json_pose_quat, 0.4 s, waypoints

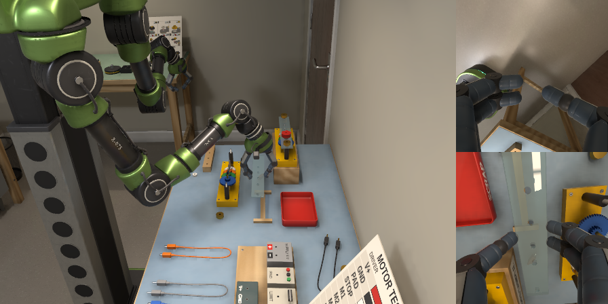R 479 97 107, -3 0 -100, -100 0 3, 36, tips 0 -27 145, 12 26 147, -12 26 147. L 100 759 142, 0 0 -100, 85 53 0, 22, tips 0 20 130, 12 -19 130, -12 -19 131. Base. Camera 499 -1005 851, -9 85 -51, 100 7 -5
{"right": {"position": [0.479, 0.097, 0.107], "rotation": [0.010, 0.708, -0.706, -0.009], "gripper": 0.036, "thumb": [0.000, -0.027, 0.145], "index": [0.012, 0.026, 0.147], "middle": [-0.012, 0.026, 0.147]}, "left": {"position": [0.100, 0.759, 0.142], "rotation": [0.001, 0.486, 0.874, -0.001], "gripper": 0.022, "thumb": [0.000, 0.020, 0.130], "index": [0.012, -0.019, 0.130], "middle": [-0.012, -0.019, 0.131]}, "base": [0.000, 0.000, 0.000]}

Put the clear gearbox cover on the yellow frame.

{"right": {"position": [0.423, 0.168, 0.118], "rotation": [0.008, 0.710, -0.704, -0.008], "gripper": 0.021, "thumb": [0.000, -0.019, 0.144], "index": [0.012, 0.021, 0.145], "middle": [-0.012, 0.019, 0.145]}}
